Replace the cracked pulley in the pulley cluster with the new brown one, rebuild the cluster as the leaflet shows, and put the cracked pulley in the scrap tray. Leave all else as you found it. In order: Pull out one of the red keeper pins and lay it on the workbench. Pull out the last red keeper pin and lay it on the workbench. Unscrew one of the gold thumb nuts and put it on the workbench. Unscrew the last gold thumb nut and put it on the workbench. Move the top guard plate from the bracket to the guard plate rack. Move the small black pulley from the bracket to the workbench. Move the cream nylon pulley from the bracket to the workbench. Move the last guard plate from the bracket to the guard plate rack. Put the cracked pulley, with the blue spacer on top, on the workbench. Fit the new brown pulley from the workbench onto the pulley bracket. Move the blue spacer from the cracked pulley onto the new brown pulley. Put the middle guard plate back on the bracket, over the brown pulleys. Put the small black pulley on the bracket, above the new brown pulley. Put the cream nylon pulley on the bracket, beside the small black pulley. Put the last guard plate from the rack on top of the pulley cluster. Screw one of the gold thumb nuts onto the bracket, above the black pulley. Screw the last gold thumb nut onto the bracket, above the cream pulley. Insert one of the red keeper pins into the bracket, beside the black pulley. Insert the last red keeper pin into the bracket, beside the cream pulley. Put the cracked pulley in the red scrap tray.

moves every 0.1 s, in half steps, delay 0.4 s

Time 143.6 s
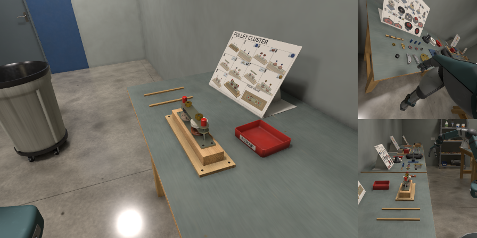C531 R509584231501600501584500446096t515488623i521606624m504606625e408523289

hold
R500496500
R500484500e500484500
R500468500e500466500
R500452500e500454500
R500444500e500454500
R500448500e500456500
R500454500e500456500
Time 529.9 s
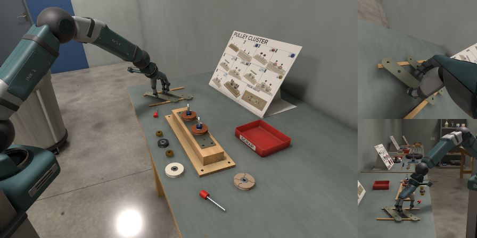C531 R469618515500600500558500581042t515518624i521575625m504576625e411521427

R500502500
R500504500
R500508500
R500508500
R499508498
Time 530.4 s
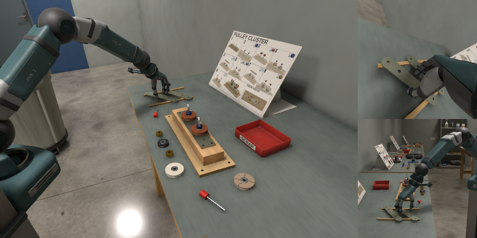C531 R469618515500600500558500581042t515518624i521575625m504576625e411521428

R500508500
R500506500
hold
hold
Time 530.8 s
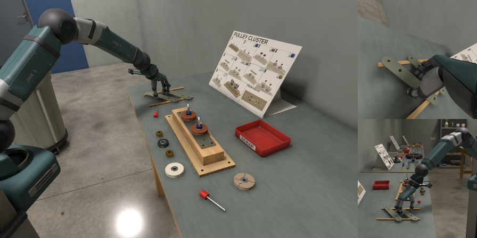C531 R469620515500600500558500581042t515518624i521575625m504576625e411521428

Rt500502500i500497500m500498500
Rt500505500i500495500m500495500
Ri500495500
Rt500505500i500495500m500495500
Rt500504500i500495500m500495500
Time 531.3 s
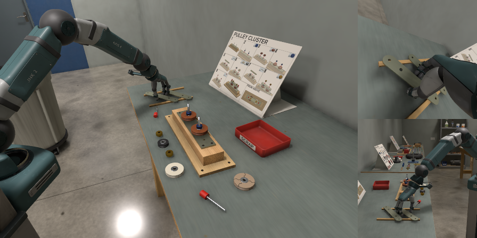C531 R469621515500600500558500581042t515518624i521575625m504575625e412522428

Rt500499500i500499500m500495500
Rt500505499i500496499m500499500
Rt501515496i500491497m500497498
Rt502524493i500486496m500495497
Rt502524493i500486496m500494497
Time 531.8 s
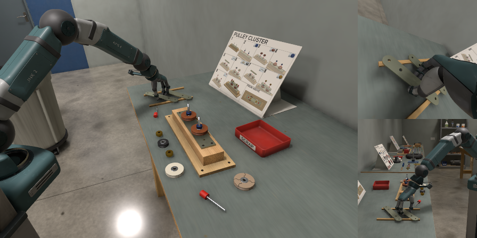C531 R469620515500600500558500581031t515523625i521569626m504569625e412522428

Ri499485496m500493498
hold
hold
hold
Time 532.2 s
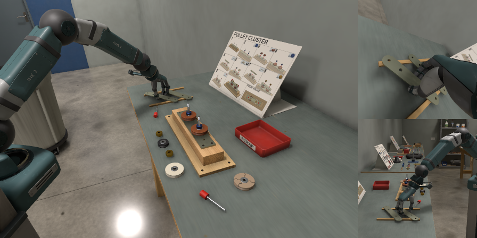C531 R469621515500600500558500581029t515525624i521568625m504569625e412522428

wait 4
R500496500
R500492500
R500488500
R502484499
R502478499
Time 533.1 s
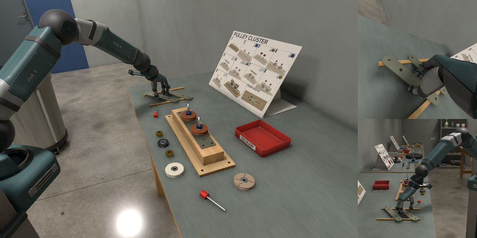C531 R469621515500600500558500581029t515525624i521568625m504569625e412522428

R502476499
R502482499
hold
hold
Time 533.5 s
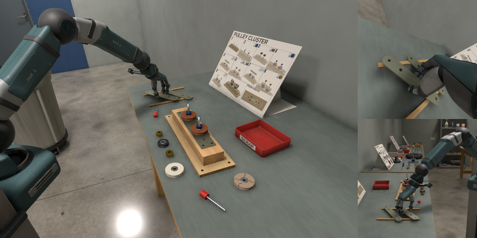C531 R469618515500600500558500581029t515525624i520568625m504569625e411521428

hold
R498480497
R499462494
R500448491500502500500
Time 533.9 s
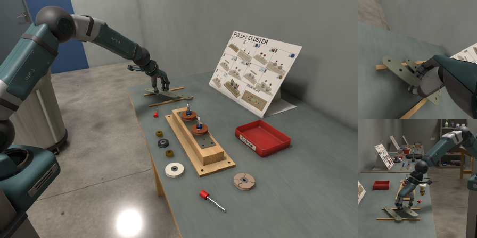C531 R469615515500600500558500581029t515525624i520568625m504569625e411520427

R501446490
R505446484498502501500
R511448474498504501500
R519456460500508500500
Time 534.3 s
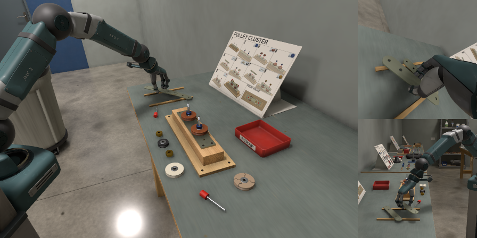C531 R469610514500600500558500581029t515525624i520568625m504569625e410518425

R526466449500510500500
R531470440500510500500
R533470436500510500500
R533468431500512500500
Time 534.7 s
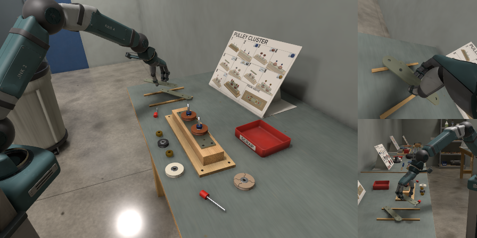C531 R471599510500600500560500580029t515525624i520568625m504569625e408513421

R529466429498512501500
R527464425498512501500
R528464423500512500500
R530472422500514500500
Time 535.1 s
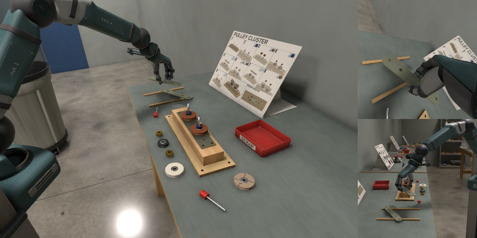C531 R477593498500600500566500575029t515525624i520568625m504569625e407507413

R533480423500514500500
R534486422498516501500
R533490420499516503500
R532496418501518502500
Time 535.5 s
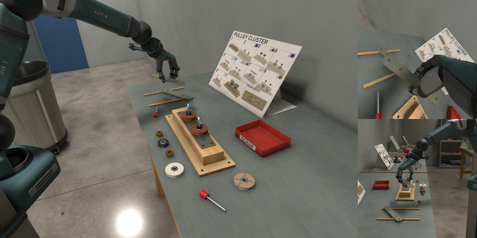C531 R482586483500600501573500569029t515525624i520568625m504569625e405502405

R532498418500518500500
R531502419500516500500
R530502422500516500500
R529500424500516500500
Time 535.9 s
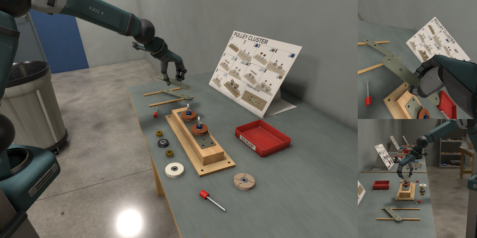C531 R489583467499600501580500560028t515525624i520568625m504569625e403498398

R529498424500516500500
R528496423500516500500
R526498426500516500500
R524500432500514500500
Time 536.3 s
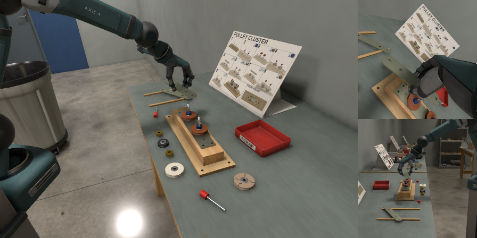C531 R495584451499600502587500550028t515525624i520568625m504569625e403496392

R525500438500514500500
R525504443500512500500
R521512452500510500500
R513528470500506500500
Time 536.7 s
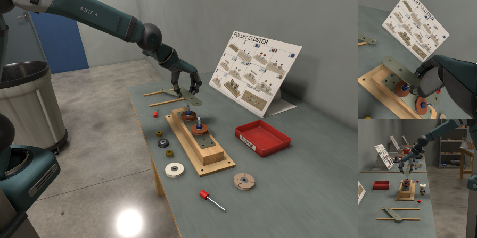C531 R500583437499600502592500539028t515525624i520568625m504569625e402495387

R507540487
R503530494
hold
R499500498500500500500
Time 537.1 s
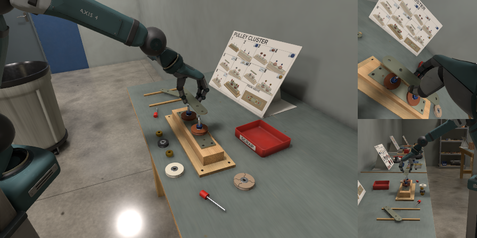C531 R505585426499600503595500532028t515525624i520568625m504569625e404495385

hold
hold
hold
hold
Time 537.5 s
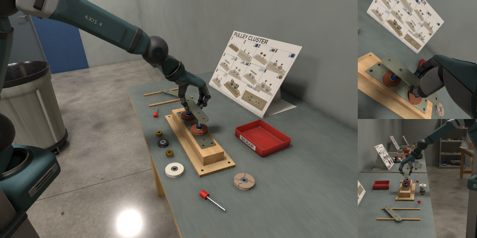C531 R505590425499600502595500531028t515525624i520568625m504569625e406496385

R502498499
R502500499
hold
R500502500
R500504500
R499504498
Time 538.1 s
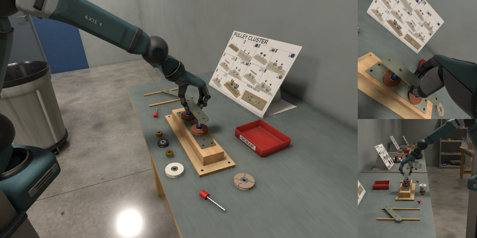C531 R506590425499600502595500531028t515525624i520568625m504569625e406497385

R499504498
hold
R500504500
R500504500
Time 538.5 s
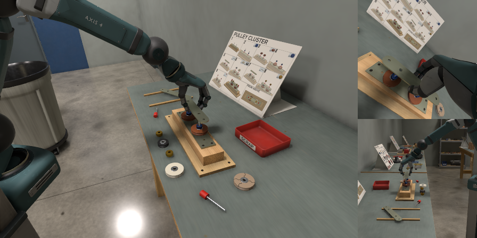C531 R506591425499600502595500531028t515525624i520568625m504569625e406497385

R500506500
R500504500
R500504500
R499502498
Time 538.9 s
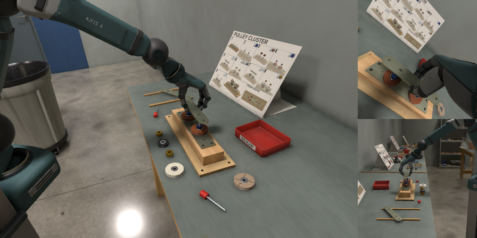C531 R506592425499600502595500531028t515525624i520568625m504569625e407497385

R499504498
R500504500
R500504500
R500502500
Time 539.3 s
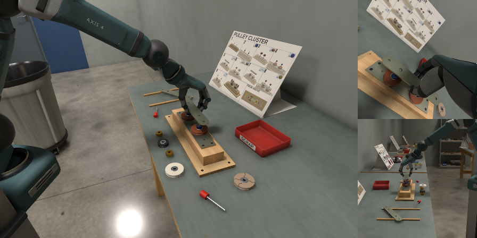C531 R506593425499600502595500531028t515525624i520568625m504569625e407497386

hold
hold
R500502500
R502506499
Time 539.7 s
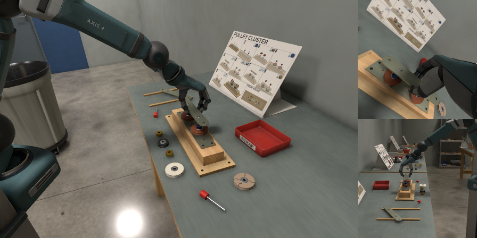C531 R506593425499600502595500531028t515525624i520568625m504569625e407497386

R502508499
R501508502
R498508501
R500508500
R500510500
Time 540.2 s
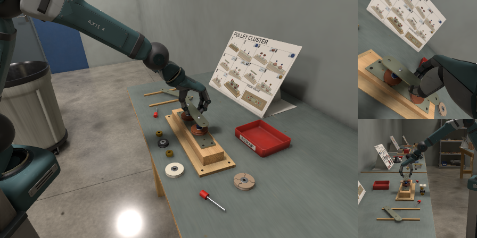C531 R506594425499600502595500531028t515525624i520568625m504569625e408497386

R500510500
R500510500
R500510500
R500510500
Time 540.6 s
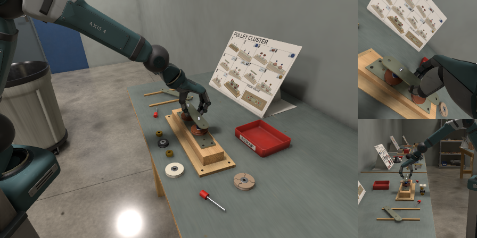C531 R506596425499600502595500531028t515525624i520568625m504569625e409498386

R500508500
R500508500
R500508500
R500506500
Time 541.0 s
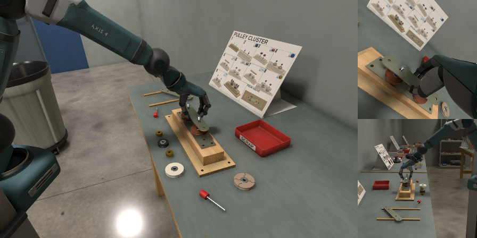C531 R506599425499600502595500531028t515525624i520568625m504569625e410498386

R500504500
R500504500
R498504501
R498506501
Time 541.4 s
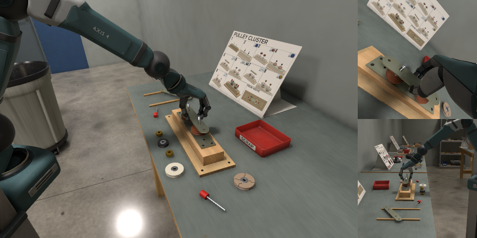C531 R506600425499600502595500531028t515525624i520568625m504569625e411499387

R500508500
R500500500
Rt502520494i500489497m501494499
Rt502520494
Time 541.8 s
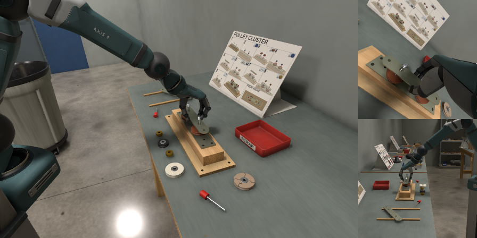C531 R506601425500600502595500531028t515525624i520568625m504569625e411499387

hold
Ri500491497
hold
R500500500500500500500
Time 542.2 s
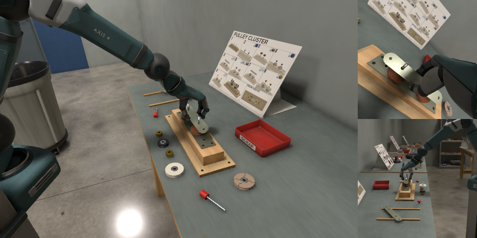C531 R505602425499600502595501531015t516531623i520560624m504561623e411499387

hold
Rt501521493i499488497m500497500
hold
R500500500500500500500
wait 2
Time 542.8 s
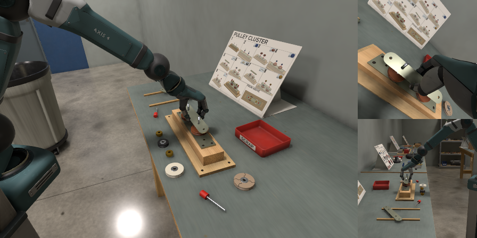C531 R505602425498600502595501531013t516532623i521560624m505559623e411499387

hold
Rt501516494i500489496
Rt500506498i500496499
Rt500499500i500501500m500501500
Rt500497500i500503500m500503500
Rt500496500i500505500m500506500
Rt500485500i500516500m500518501
Rt500478500i500522500m500523502
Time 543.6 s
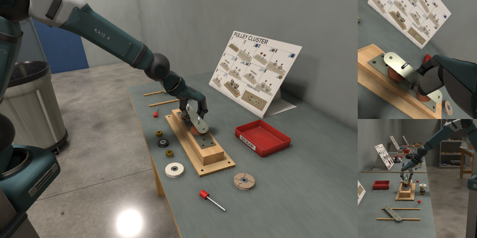C531 R505602425498600502595502531012t516532623i521561625m505557623e411499387

Rt500483501i500516500m500519502
hold
Rm499504500
hold
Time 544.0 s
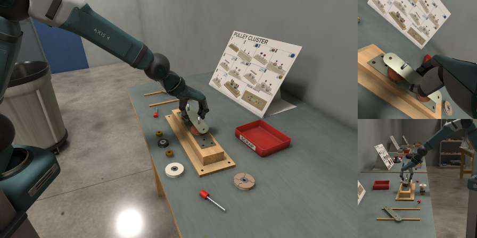C531 R505602425498600502595501531026t516526624i521569625m505564623e411499387

hold
hold
hold
hold
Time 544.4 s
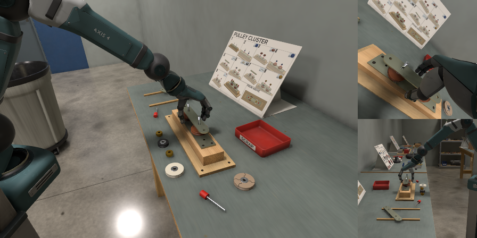C531 R505602425498600502595501531060t515509625i521584625m504584625e411499387

hold
R503480501501498497500
R506458503500498496500
R503446501500498496500
R495446498499496498500
R477458492497496499500
R458470487
R441488485500498500500
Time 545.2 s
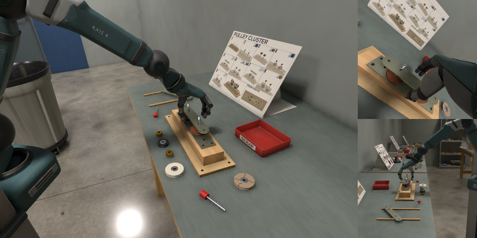C531 R506598425500600502595500532060t515509625i521585625m504584625e409498386

R432504485500498500500
R430520484
R431532483498498501500
R441544489
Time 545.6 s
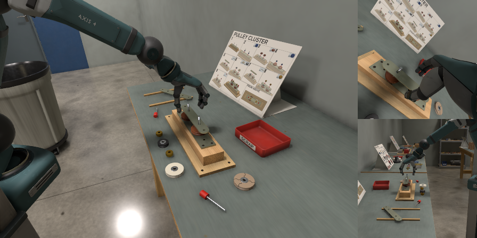C531 R501589424501600501594499534060t515509625i521585625m504584625e402495384

R453554494499498503500
R463560495
R469560494500498500500
R479558496
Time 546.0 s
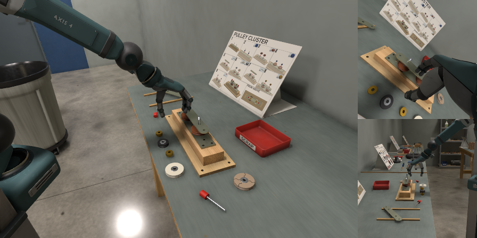C531 R487592420502600501594498535060t515509625i521585625m504584625e392491380

R487556498
R496552500
R498542501
R500526500
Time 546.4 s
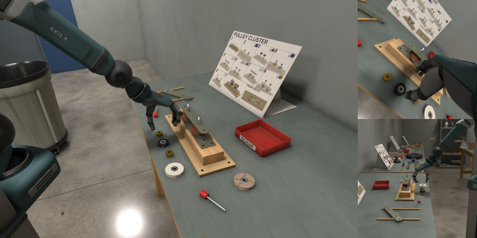C531 R479604418501600501593499536060t515509625i521585625m504584625e393491381

hold
hold
hold
R500502500
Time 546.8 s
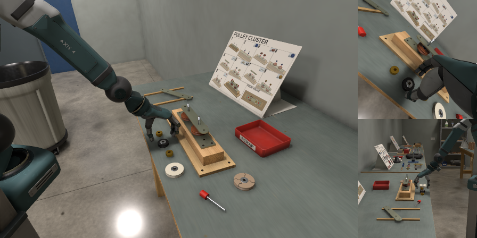C531 R477615418501600501593499536060t515509625i521585625m504584625e400494384

R500506500
R500510500
R500512500
R500512500
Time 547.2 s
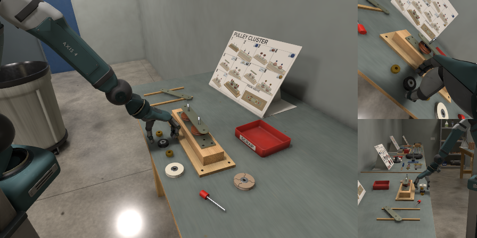C531 R477616418501600501593499536060t515509625i521585625m504584625e401494384

R500510500
R500510500
R500510500
R500510500
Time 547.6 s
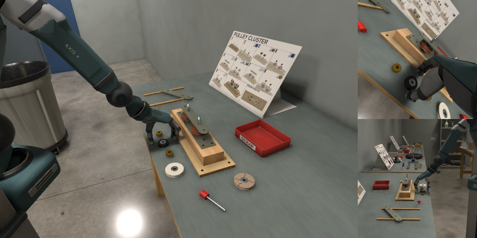C531 R477618418501600501593499536060t515509625i521585625m504584625e402495385

hold
hold
hold
Rt500505499i500495500m500495500
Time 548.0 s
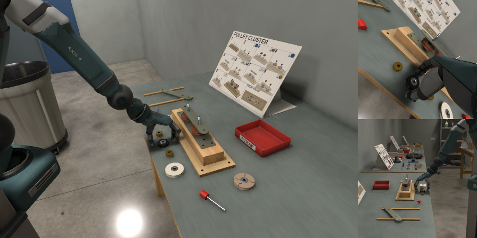C531 R477620418501600501593499536060t515509625i521585625m504584625e404496386

Rt500505499
Rt500505500i500495500m500495500
Rt499505500i500495500m500495500
Ri500495500m500495500
Rt500504500i500495500m500495500
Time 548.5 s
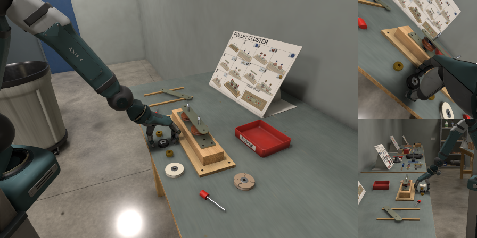C531 R477620418501600501593499536056t516511624i521582625m504582625e404496386

Rt500504500i500496500m500495500
Ri500496500m500495500
Rt500504500i500496500m500495500
Rt500504500i500496500m500495500
